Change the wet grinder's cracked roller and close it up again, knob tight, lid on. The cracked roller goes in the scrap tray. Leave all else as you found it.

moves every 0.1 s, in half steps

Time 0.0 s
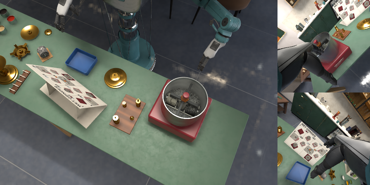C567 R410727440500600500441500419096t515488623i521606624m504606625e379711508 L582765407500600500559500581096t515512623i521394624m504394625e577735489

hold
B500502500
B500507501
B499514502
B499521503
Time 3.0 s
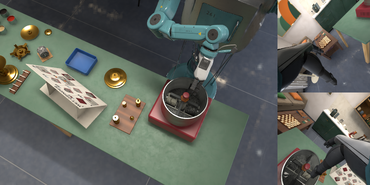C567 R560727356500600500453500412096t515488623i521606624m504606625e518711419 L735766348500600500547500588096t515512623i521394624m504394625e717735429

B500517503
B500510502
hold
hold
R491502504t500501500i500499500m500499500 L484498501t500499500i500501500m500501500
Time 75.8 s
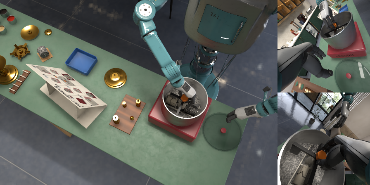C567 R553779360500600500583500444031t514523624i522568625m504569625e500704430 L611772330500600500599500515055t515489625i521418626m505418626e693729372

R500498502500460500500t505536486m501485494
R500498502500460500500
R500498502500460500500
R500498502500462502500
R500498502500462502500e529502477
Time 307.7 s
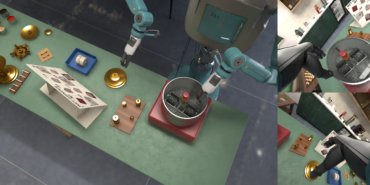C567 R486762409500600500434500425096t516488623i521606624m504607625e478699495 L573752353500600500566500575060t515491624i521415626m504416626e654738368

L597490472500492500500
L597490474500492500500
L595492474500492498500
L582494477500492498500
L565494480500494500500
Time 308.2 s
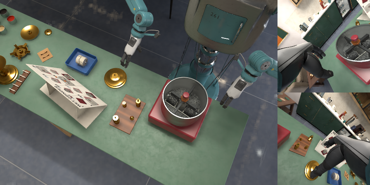C567 R486762409500600500434500425096t516488623i521606624m504607625e478699495 L597750346500600499561501579060t515491624i521415626m504416626e677736369

L548496485502494500500
L535498487
L520500492500498498500
L507500497
hold
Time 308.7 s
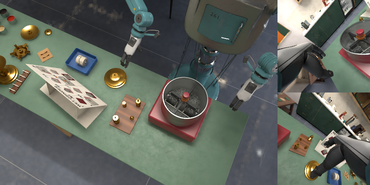C567 R486762409500600500434500425096t516488623i521606624m504607625e478699495 L605749344500600500559500581060t515491624i521415626m504416626e684734370

hold
hold
hold
hold
hold
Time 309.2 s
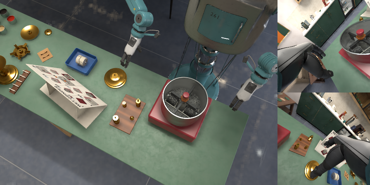C567 R486762409500600500434500425096t516488623i521606624m504607625e478699495 L605749344501600500559500581060t515491624i521415626m504416626e684734370

hold
hold
hold
hold
hold
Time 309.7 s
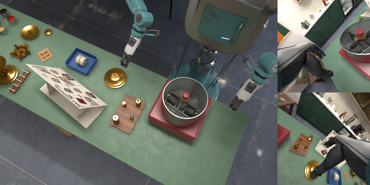C567 R486762409500600500434500425096t516488623i521606624m504607625e478699495 L605749344501600500559500581060t515491624i521415626m504416626e684734370

done
